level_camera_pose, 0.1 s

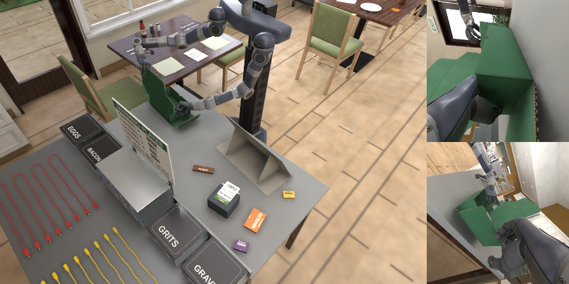R -465 1126 1605, -14 80 -58, 66 -37 -66, 38, tips 15 20 124, 21 73 125, 4 73 125, -12 75 122, -27 77 109. L -230 1215 1307, -67 63 -39, 67 28 -69, 0, tips 11 -41 123, 17 -50 125, 6 -46 63, -10 -43 55, -22 -42 51. Base. Camera 2035, 0 75 67, 100 0 0
R384781651486580442566463434038t500500500i500500500m500500500r500500500l500500500 L443804577433563461567528431000t500500500i500500500m500500500r500500500l500500500 B500500500

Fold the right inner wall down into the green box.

R383786652485579440566464435039t500499500i500501500 L443807577433563460567527431000t509469484i507532480m501502500l501501501
